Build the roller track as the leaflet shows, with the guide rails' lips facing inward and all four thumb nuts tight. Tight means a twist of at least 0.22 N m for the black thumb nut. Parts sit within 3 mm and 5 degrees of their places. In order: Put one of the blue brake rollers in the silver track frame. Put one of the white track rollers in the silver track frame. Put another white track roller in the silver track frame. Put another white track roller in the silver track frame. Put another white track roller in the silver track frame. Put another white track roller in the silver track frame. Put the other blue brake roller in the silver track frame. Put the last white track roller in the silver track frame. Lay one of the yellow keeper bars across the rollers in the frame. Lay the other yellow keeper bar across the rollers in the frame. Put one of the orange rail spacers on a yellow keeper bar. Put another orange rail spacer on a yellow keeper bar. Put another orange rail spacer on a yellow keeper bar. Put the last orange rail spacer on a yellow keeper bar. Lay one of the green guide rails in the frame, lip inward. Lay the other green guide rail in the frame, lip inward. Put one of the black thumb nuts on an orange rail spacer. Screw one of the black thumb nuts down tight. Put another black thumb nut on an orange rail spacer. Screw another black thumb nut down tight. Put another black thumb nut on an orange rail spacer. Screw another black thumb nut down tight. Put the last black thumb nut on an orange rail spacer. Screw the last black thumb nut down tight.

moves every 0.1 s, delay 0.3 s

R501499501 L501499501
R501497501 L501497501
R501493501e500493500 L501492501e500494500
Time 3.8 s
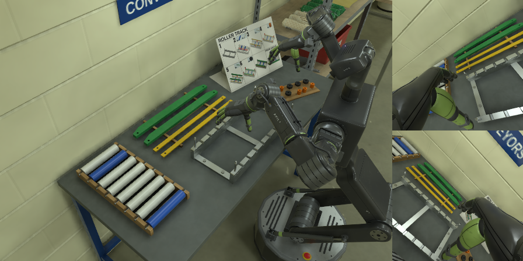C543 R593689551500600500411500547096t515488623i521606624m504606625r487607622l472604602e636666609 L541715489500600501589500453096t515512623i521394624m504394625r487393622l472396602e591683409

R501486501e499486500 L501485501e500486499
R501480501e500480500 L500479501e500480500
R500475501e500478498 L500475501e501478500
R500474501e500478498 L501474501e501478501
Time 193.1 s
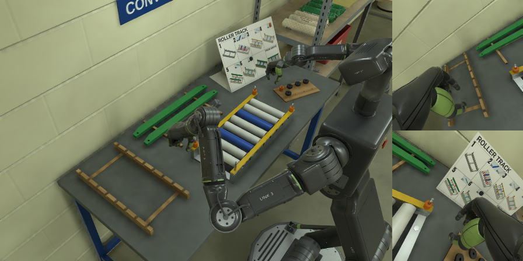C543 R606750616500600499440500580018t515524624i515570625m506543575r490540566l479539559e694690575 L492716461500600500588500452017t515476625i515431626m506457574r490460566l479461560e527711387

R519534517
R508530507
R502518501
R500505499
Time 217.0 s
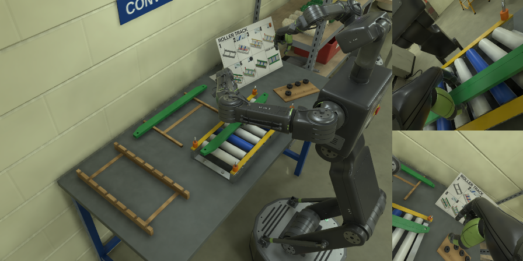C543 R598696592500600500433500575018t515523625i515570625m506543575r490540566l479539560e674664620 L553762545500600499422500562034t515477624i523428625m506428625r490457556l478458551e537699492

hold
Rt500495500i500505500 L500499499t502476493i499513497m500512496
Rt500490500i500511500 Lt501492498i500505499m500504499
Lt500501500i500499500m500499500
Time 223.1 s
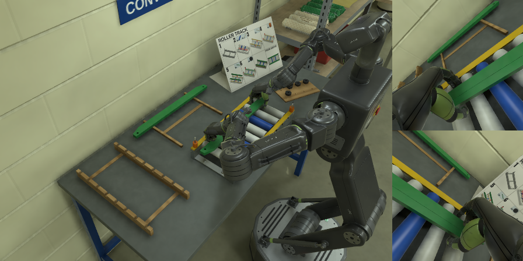C543 R579763578500600500422500563033t515514625i515580626m506543575r490540566l479539560e650697618 L527763512500600500578500437052t515487624i524420626m506420625r490460566l479461559e537694423

Rt500505500i500494500 Lt500496500i500506500m500505500
Rt500505500i500494500 Lt500496500i500506500m500505500
Rt500501500i500499500 Lt500496500i500506500m500505500
Rt501512497i501488497m500500498r500500499l500500499 Lt500499500i500502500m500501500
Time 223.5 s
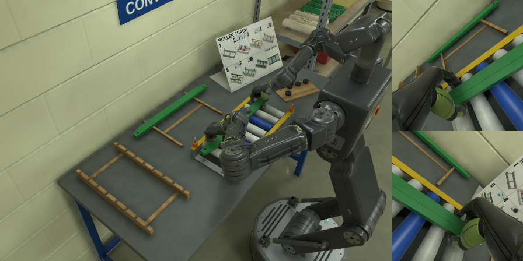C543 R579763578500600500422500563023t515521625i515574626m506543574r490540566l479539560e650697618 L526763512500600500578500437039t515481624i524427626m506427625r490460566l479461559e537694423

Rt502525493i503476493m500500497r500500497l500500497 Lt501487497i499506498m500505498r500500499l500500499
Rt503533488i504468488m500500497 Lt502475493i499512496m500510496r500500497l500500497
Rm500500497r500500497l501501497 Lt503467489i498517495m499515494
Rt504533488i506468488m500500497r500500497 Lt503469490r500500497l501500497
Rm500500497l501501498 Lt503468490i498518496m499516495r500500497
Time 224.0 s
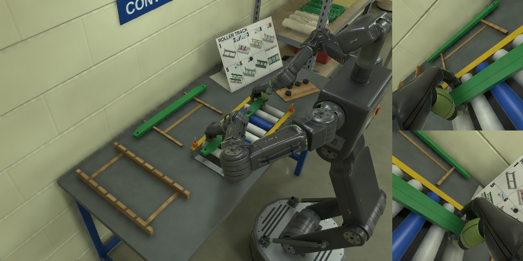C543 R579763578500600500422500563019t514523624i514572625m506543572r490540563l478539557e650697618 L527763512501600500578500437035t515479624i524429625m506429625r490460565l479461558e537694423

Rm500500497r500501497l500500498 Lr500500497l501499498
Li498518495r500500497l500500498
R501497499t501532489m500500497r500501497l500500498 L501497500
R501488499 L501488501r500499497l500500498
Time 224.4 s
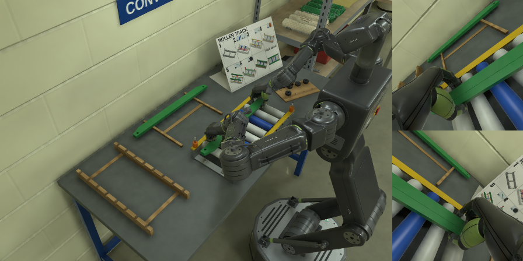C543 R579763579500600500422500563019t517524624i518572625m506543567r490541560l479540554e650697618 L526763512500600500578500437034t515479624i524430626m506430625r490460560l479460554e537694423

R500476499i501467488m500500497r500501498l500501498 L501476501
R499465500 L500463502
R495460505 L496458505m500515494r499499499l500499499
R484468515500499500500t505532488m500502499r500501499l500501499 L485468514
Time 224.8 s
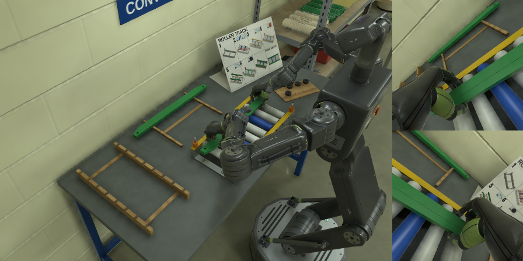C543 R579757578500600500422500563019t514523624i514572625m506543564r490542557l478541552e650695618 L526756512501600500578500437034t515479624i523430626m506430625r490459557l479460552e537692422

R474483524 L475483523e490493520
R476499522 L477499521500500500500t503467489r500498499l500499499e491496521
R485507514 L486508513
R496507505 L496507505
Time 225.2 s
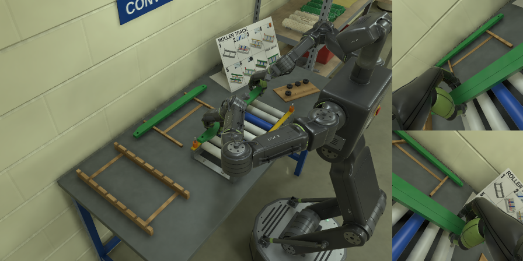C543 R572746584500600500422500562020t515523624i515572625m506545563r490542556l478542551e650687619 L520746518501600500578500437034t515479624i523430626m506430625r490459557l478459551e535688426

hold
hold
hold
R501500500 L501500501
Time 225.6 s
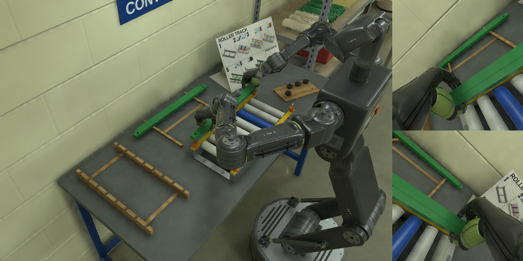C543 R568749587500600500422500562020t515524624i515572625m506545563r490543556l478542551e649689618 L516748521501600500578500437034t515479624i523430626m506430625r490457556l478458551e534688429

R501502499500501500500 L500502501
R502503499 L501503500
R502503499 L502503499
R502504499 L502504499501501501500
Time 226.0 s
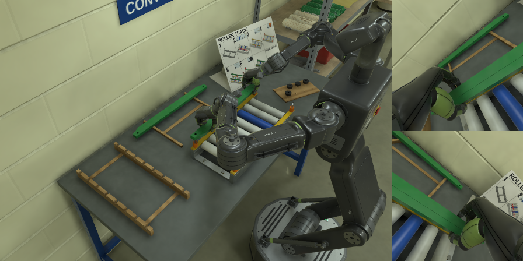C543 R568750587500600500422500563020t515524624i515572625m506545563r490543556l478542551e648689618 L515749521500600500578500437034t515479624i523430626m506430625r490457556l478458551e534689429

R502504499 L501504500
R502502500 L501502500500500500500
Rt503532489
R502499500
